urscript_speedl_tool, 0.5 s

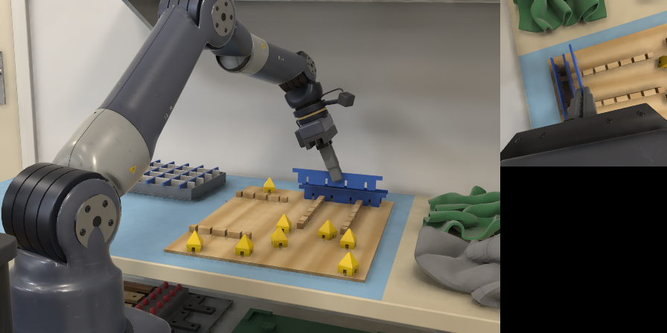R 182 297 1182, 40 91 -13, -30 0 -95, 3. Base. Camera 1171, 0 23 97, 100 -2 0

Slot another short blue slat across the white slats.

speedl(in_tool([-0.138, -0.015, -0.071, 0.19, 0.01, -0.41]), a=5)
rq_move(255)
set_base([0.000, 0.000, 0.000])
